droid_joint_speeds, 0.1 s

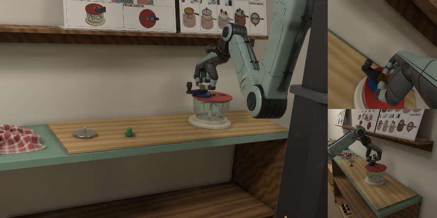R joints 12 9 118 9 -90 -12, 589 -58 971, 0 1 -100, 100 4 0, 10, tips 22 35 128, 24 76 130, 8 52 85, -13 48 76. Torso joints 711. Camera -775 794 1303, 86 -43 -25, -43 -90 7

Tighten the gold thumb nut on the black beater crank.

[-0.46, -0.01, 0.03, -1.14, -0.12, 1.48, 1.00, 0.000, 0.000, 0.000, 0.000, 0.000, 0.000, 0.000, 0.000, -0.012, 0.000, 0.000, 0.000, 0.000]
